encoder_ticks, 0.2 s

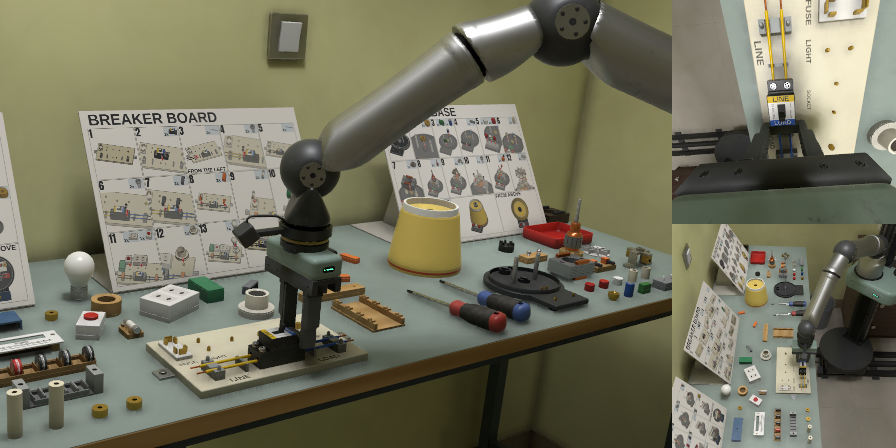R joints 1 64 10 67 -11 50 -30, 692 50 47, 0 0 -100, 66 -76 0, 38. Torso joints 587. Camera 601 1122 500, 5 -96 -27, -99 -7 9
2058,2771,2159,2814,1917,2618,1707,38,587

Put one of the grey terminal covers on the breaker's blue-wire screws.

2057,2774,2159,2815,1917,2615,1708,28,587
